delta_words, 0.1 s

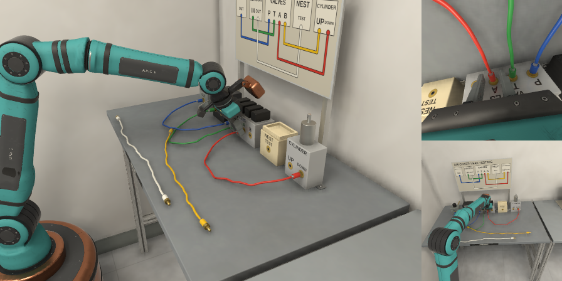R 79 510 1085, 39 90 18, -41 0 91, 32. Camera 558, -2 45 89, 100 4 0

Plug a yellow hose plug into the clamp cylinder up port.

R left 4 up 13 near 5
